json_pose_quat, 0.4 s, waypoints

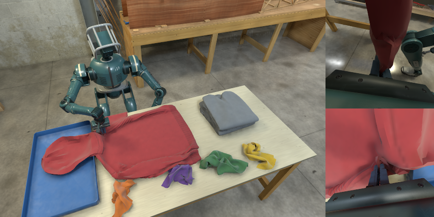R 537 -136 847, -9 0 -100, 0 -100 0, 4. L 325 56 486, 8 -84 -54, -100 -5 -7, 5. Base. Camera 1502 -20 1938, -68 23 -70, 32 95 0
{"right": {"position": [0.537, -0.136, 0.847], "rotation": [0.000, -0.999, -0.001, 0.044], "gripper": 0.004}, "left": {"position": [0.325, 0.056, 0.486], "rotation": [0.306, 0.623, -0.618, 0.369], "gripper": 0.005}, "base": [0.000, 0.000, 0.000]}

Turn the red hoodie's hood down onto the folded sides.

{"right": {"gripper": 0.000}, "left": {"position": [0.282, 0.098, 0.558], "rotation": [0.137, 0.679, -0.681, 0.237], "gripper": 0.000}}
